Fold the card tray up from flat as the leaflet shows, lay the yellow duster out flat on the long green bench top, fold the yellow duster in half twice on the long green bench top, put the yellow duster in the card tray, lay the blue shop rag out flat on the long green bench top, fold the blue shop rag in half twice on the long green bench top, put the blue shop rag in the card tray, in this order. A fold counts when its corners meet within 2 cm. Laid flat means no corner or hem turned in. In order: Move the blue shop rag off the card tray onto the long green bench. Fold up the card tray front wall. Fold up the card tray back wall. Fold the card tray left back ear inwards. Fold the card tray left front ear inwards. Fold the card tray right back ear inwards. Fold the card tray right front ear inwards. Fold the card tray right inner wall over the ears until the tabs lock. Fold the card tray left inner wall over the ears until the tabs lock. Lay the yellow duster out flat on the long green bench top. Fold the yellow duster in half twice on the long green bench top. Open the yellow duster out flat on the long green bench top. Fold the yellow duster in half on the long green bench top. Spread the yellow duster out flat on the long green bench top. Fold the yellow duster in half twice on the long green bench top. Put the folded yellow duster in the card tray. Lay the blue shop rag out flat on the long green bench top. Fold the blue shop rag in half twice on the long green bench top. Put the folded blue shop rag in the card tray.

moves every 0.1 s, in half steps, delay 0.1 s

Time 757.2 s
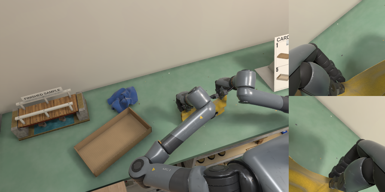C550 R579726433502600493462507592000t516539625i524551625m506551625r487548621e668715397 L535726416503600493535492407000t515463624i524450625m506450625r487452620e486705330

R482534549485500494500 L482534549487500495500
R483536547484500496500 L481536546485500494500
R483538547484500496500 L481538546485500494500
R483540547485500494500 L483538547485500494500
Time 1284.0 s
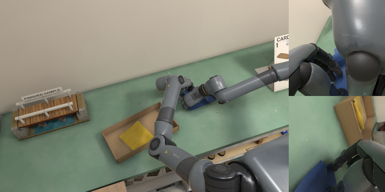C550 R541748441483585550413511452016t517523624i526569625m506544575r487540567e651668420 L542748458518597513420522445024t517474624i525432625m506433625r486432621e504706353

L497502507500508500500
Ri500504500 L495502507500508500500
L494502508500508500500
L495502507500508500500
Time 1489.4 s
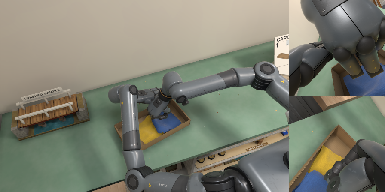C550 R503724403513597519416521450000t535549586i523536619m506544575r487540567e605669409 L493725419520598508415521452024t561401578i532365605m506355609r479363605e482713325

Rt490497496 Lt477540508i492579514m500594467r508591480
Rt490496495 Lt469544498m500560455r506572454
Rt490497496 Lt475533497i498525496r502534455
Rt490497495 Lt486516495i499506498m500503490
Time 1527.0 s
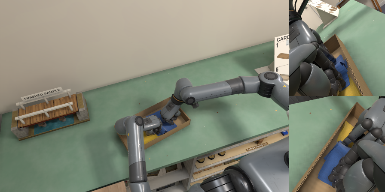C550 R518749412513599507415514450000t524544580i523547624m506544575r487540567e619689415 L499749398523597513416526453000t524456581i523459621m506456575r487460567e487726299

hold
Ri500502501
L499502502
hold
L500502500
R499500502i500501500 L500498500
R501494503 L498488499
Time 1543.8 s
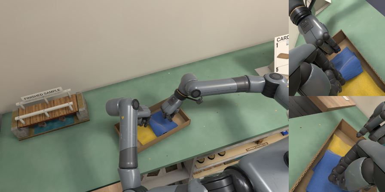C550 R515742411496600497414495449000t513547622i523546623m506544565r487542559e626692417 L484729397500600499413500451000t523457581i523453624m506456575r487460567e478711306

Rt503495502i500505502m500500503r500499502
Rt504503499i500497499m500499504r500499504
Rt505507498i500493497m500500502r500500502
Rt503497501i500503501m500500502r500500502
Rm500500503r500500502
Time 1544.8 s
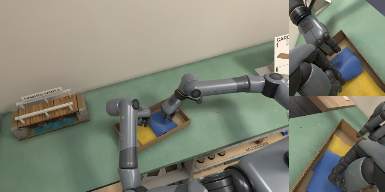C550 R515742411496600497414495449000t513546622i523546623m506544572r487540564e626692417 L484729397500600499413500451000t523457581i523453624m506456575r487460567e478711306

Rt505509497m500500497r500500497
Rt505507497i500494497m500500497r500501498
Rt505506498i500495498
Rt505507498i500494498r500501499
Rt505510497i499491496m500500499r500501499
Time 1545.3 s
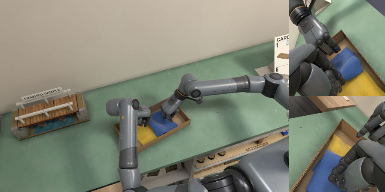C550 R515742411496600497414495449000t513547622i523545623m506544567r487541560e626692417 L484729397500600499413500451000t523457581i523453624m506456575r487460567e478711306

Rt504496502i501505502r500501500
Rm500500503r500499503
Rm500499505r500498505
Rm500499506r500498505
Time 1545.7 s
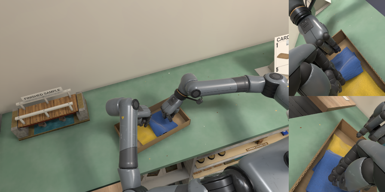C550 R515742411496600497414495449000t513545623i523547624m506544567r487542560e626692417 L484729397500600499413500451000t523457581i523453624m506456575r487460567e478711306

Rm500500505r500499504
hold
Rr500500502
Rm500500501
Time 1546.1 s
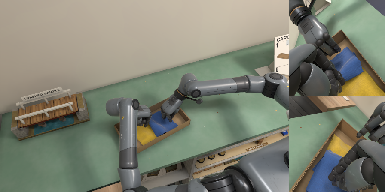C550 R515742411496600497414495449000t513545623i524548624m506544574r487540566e626692417 L484729397500600499413500451000t523457581i523453624m506456575r487460567e478711306

hold
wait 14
R495500502501500498500
R488502508502500496500
R480502511503498493500
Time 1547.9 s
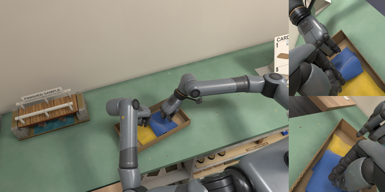C550 R515742412497600498414496449000t513545623i524548624m506544575r487540566e625692416 L484729397500600499413499451000t523457581i523453624m506456575r487460567e478711306

R475502513503498493500
R474504515503500493500
R479508515505500493500
R484514513
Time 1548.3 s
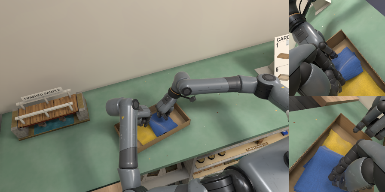C550 R510743415502600500414502449000t513545623i524548624m506544575r487540566e617690414 L484729397500600499413499451000t523457581i523453624m506456575r487460567e478711306

R490518509
R495516507
R496512505500500500500
hold
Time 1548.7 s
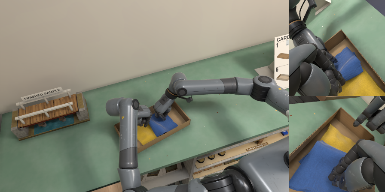C550 R508746417503600501414503449000t513545623i524548624m506544575r487540566e613691412 L484729397500600499413499451000t523457581i523453624m506456575r487460567e478711306

hold
hold
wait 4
R500502500
R500508500
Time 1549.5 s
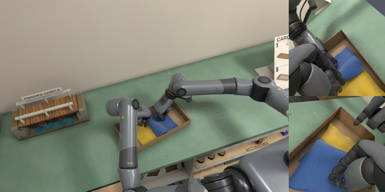C550 R507746417503600501414503449000t513545623i524548624m506544575r487540566e612691411 L484729397500600499413500451000t523457581i523453624m506456575r487460567e478711306

R501514498
R500514500
R500510500
Rt504508499i499494498m500500498r500501498
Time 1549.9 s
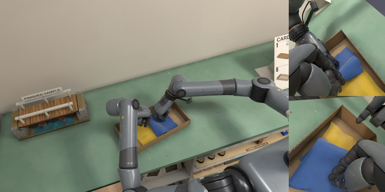C550 R507749417503600501414503449000t513545623i524548624m506544575r487540566e612692411 L484729397500600499413500451000t523457581i523453624m506456575r487460567e478711306

R502502501m500500497r500500497
R502502501
Rt505507498i500495498m500500497r500500497
Rm500500497r500500497
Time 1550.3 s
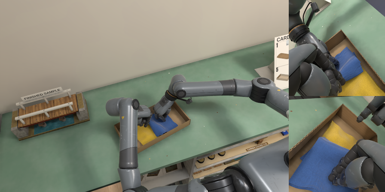C550 R507749417503600501414503449000t513546623i523547624m506545573r487540564e612693411 L484729397500600499413500451000t523457581i523453624m506456575r487460567e478711306

Rm500500497r500500497
Rm500500497r500500497
Rm500500497
Rm500500497r500501498
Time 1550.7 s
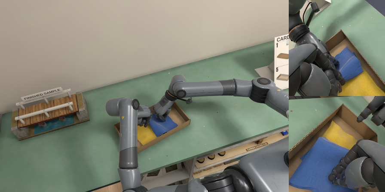C550 R508749417503600501414503449000t513547623i523547624m506545570r487540560e612693411 L484729397500600499413500451000t523457581i523453624m506456575r487460567e478711306

Rm500500497
Rr500501499
Rm500499498r500501499
R504502502501500498500m500499498
R507502503502500496500
R510502506502500494500m500499498
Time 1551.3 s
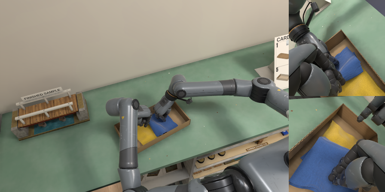C550 R508749417504600501414504449000t513547623i523547624m506545567r487542558e612693411 L484729397500600499413500451000t523457581i523453624m506456575r487460567e478711306

R512500507502500494500
R514502508504500495500
R512502507504500495500
R512500507502500494500
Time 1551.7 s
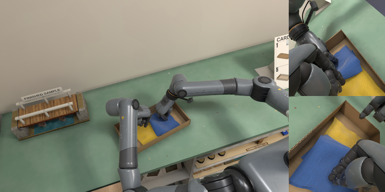C550 R511749419508600504415509449000t513547623i523547624m506545567r487542558e613692412 L484729397500600499413500451000t523457581i523453624m506456575r487460567e478711306

R512500507502500494500
R510502506502500494500
R510502506504500495500
R512500507505500493500
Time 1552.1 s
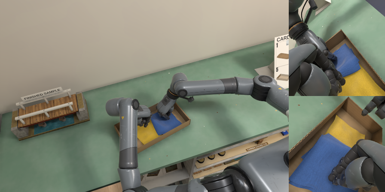C550 R513749420512599505415513449000t513547623i523547624m506545567r487542558e613691412 L484729397500600499413500451000t523457581i523453624m506456575r487460567e478711306

R514500508503500493500
R512502507502500494500
R510502506502500494500
R507500505
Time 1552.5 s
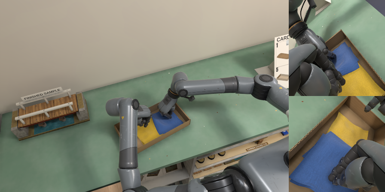C550 R516749422516598508416518449000t513547623i523547624m506545567r487542558e614690413 L484729397500600499413500451000t523457581i523453624m506456575r487460567e478711306

R504500502
hold
hold
hold
R500492500
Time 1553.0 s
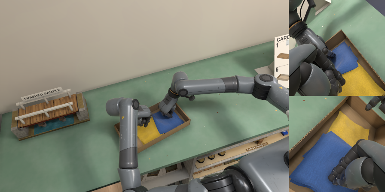C550 R516749422517598508416519450000t513547623i523547624m506545567r487542558e614689413 L484729397500600499413500451000t523457581i523453624m506456575r487460567e478711306

R499482497
R500472496499500502500
R502468490496500505500
R504468484492502508500
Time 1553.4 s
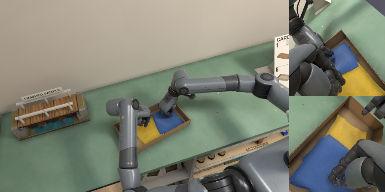C550 R516745421516598508416518449000t513547623i523547624m506545567r487542558e614688413 L484729397500600499413500451000t523457581i523453624m506456575r487460567e478711306

R508472482492502510500t504497501i500503501m500499500r500500501
R508476480490500509500t504495500m500499503r500499504
R508478482491500507500i500503501m500499505r500499506
R506482485493500506500m500499506r500499506
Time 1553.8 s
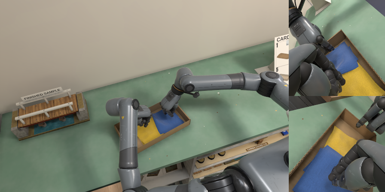C550 R518739417510599501414509449000t513545623i524548624m506544568r487541560e620688415 L484729397500600499413500451000t523457581i523453624m506456575r487460567e478711306

R505488489494500504500t504501500i500499500
R502494494t504504500i500497499m500500501r500500501
Rt504503500i500499499m500500498r500500498
Rt504498501i500504501m500500499r500500499
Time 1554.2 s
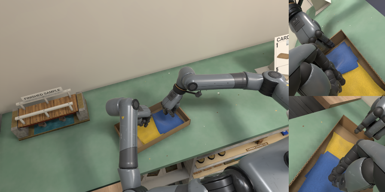C550 R518737415508600498414506449000t513545623i523546624m506544573r487541565e622689416 L484729397500600499413500451000t523457581i523453624m506456575r487460567e478711306

Rm500500501r500500501
Rm500500503r500500503
hold
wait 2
Rt503500500
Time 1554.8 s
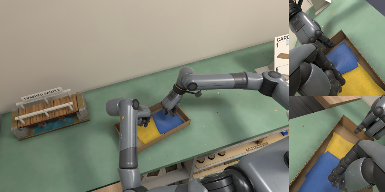C550 R518737415508600498414506449000t513543623i523546623m506543574r487541566e622689416 L484729397500600499413500451000t523457581i523453624m506456575r487460567e478711306

Rt514502500i502520505m500500505r500499501
Rt537515493i505550503m500507527r501497513
Rt550529480i508576490m500547550r499522545
Rt541543465i508578469m500599529r495572549
Rt513546459i506553470m500601498r491601518
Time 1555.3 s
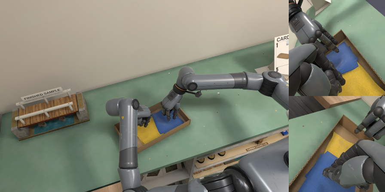C550 R518737415508600498414506449000t548554618i527589628m506551604r487539584e622689416 L484729397500600499413500451000t523457581i523453624m506456575r487460567e478711306

Rt497533469i503523481m500566476r492585486
Rt492517484r496542477
Rt496503497i499492507m500500501r499510491
Rt497488508i496466522m500466520r502482513
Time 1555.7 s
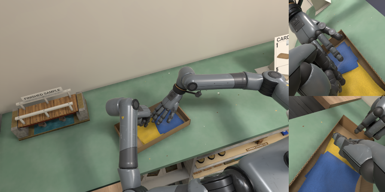C550 R518737415508600498414506449028t562600576i533638603m506651603r478642600e622689416 L484729397500600499413500451000t523457581i523453624m506456575r487460567e478711306

Rt490474513i493435524m500415513r507432518
Rt478462510i493425513m500401473r508404487
Rt466455498i495446502m500430452r506421453
Rt473467494r502462455
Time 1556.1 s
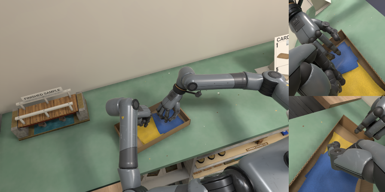C550 R518737415508600498414506449000t552578587i526578629m506570617r485577617e622689416 L484729397500600499413500451000t523457581i523453624m506456575r487460567e478711306

Rt484481496m500496484
Rt490493494i500499500r500499493
Rr500500495 L502500501
R503500497i500498499r500501496 L506502500500500496500
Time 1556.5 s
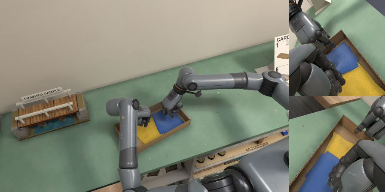C550 R518737415508600498414506449000t526545584i524551625m506544576r487539571e622689416 L484729397500600499413500451000t523457581i523453624m506456575r487460567e478711306

R504502495497500501500t499500498i500498499 L514506502501502492500
R506506492495502502500 L523510503503502488500
R506506490493502501500i500498499 L529510503502502484500
R507506488494500500500i500497499 L532510502502500479500
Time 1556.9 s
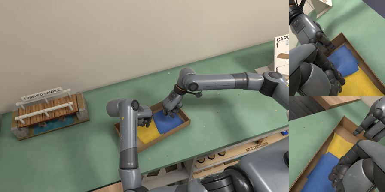C550 R519738414507600496414504449000t524545581i524548624m506544575r487540567e623689416 L487731397505600500412505452000t523457581i523453624m506456575r487460567e479713306

R508508486494500500500 L531512504504500480500
R507508488494500500500 L531514504503502482500
R506508490494500500500i500500501 L532512502503502482500
R506510490494500500500i500499500 L532512502504502480500
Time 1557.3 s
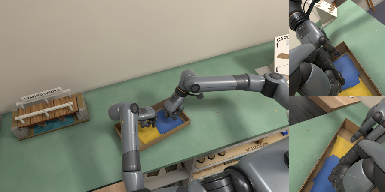C550 R520740411507599491414502449000t524544581i523545623m506544575r487540567e625691416 L494733398519598502414518453000t523457581i523453624m506456575r487460567e481717306

R506512490496500500500i500499500 L532514502504500480500
R506512492497500501500i500499500 L529518503502500484500
R506512492i500501500e506500502 L528522501501502487500
R503514493i500501500 L524526499
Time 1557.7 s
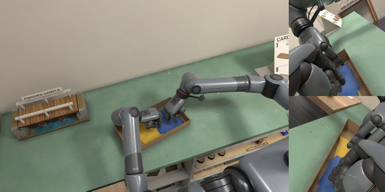C550 R522742409507599488414500449000t524544581i523547624m506544575r487540567e626694416 L501737399533594504417531454000t523457581i523453624m506456575r487460567e484722306

R502514494i500499500 L520528498
R502514494 L517528496
R502512494 L515526495
R502510494i500501500 L512522496
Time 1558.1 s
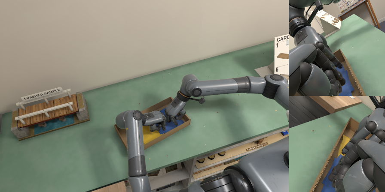C550 R522745408507599488414500449000t524544581i523547624m506544575r487540567e627694416 L506742398535593504417533455000t523457581i523453624m506456575r487460567e486725304

R500506496i500500501 L510516498
Ri500499500 L507508499500500500500
R497500497i500499500 Lm500499501
Ri500499500
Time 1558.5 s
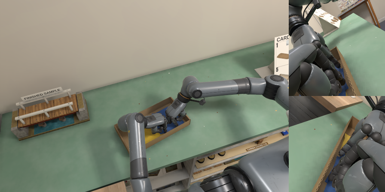C550 R523747407507599488414500450000t524544581i524548624m506543574r487540567e628695416 L507746398536593505418534454000t523457581i523453624m506457574r487460567e488727303

hold
Rm500502501 L504500502m500498502
R499498497499498502500 L504500502500500500500
R499500497 L504502502501500498500
R500502496498498504500 L504504500502500496500
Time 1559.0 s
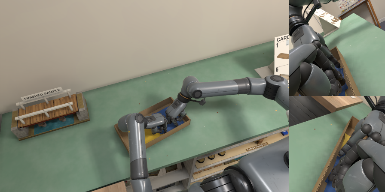C550 R523747407506599487414499449000t524544581i523547624m506543574r487540567e628696416 L507746398536593505418534454000t523457581i523453624m506457574r487460567e488727302

R500502496498500506500 L504504500503500497500
R500502496498500506500m500501502 L504504502503500497500m500498502
R500500496498498504500 L504504502
R500500496498498504500 L502504501501500498500
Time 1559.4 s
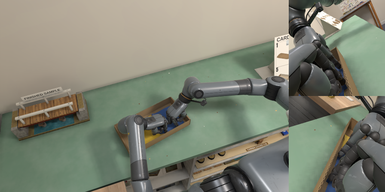C550 R523748407503599486414495450000t524544581i523547624m506544574r487540567e630697416 L508747398539592507419538455000t523457581i523453624m506456575r487460567e489728302

L502504501m500499501
L502502501500500500500
hold
hold
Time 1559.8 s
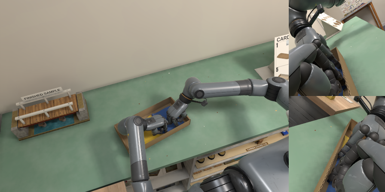C550 R523748407501599485414493449000t524544581i523547624m506544575r487540567e631698416 L508748398540591508420539455000t523457581i523453624m506455576r487460567e489729301

R499500497502498501500 L500500500500500500500
R500500496 L498502499
R502500496503500499500 L498502499503500499500m500501500
R503500497 L496500498
R503502499 L496500498501500498500
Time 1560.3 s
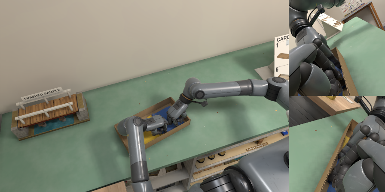C550 R523748407501599486414493449000t524544581i523547624m506544576r487540567e631698416 L507748397540591509420540456000t523457581i523453624m506456576r487460567e490729301

R503502499m500500499 L496502498501500498500
R502502501501500498500m500499499 Lm500500499
L498500499
hold
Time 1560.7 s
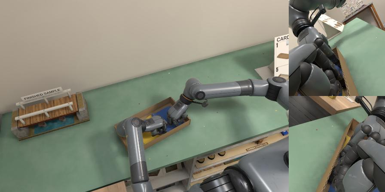C550 R524749406502599486414494449000t524544581i523547624m506545575r487540567e631698416 L507748397542590510421542456000t523457581i523453624m506456575r487460567e490729301

hold
hold
R501502498 L500504500
R501504498 L500508500
R500506500 L502510501
